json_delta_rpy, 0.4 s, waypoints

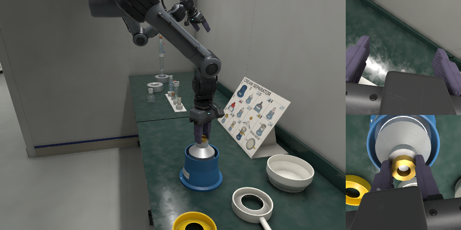R 290 -530 188, 0 0 -100, 87 49 0, 34. L 574 334 501, 61 25 -75, 40 -92 2, 94. Base. Camera 18 -1290 642, 19 89 -41, 98 -21 -2

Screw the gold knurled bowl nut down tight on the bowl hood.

{"right": {"position": {"x": 0.3, "y": -0.4, "z": 0.7}, "rotation": {"roll": 0.0, "pitch": 0.0, "yaw": -6.5}, "grip": 0.32}, "left": {"rotation": {"roll": 0.1, "pitch": 0.1, "yaw": -0.7}}, "base": {"forward": 0.1, "left": 0.3, "turn_left": 0.0}}
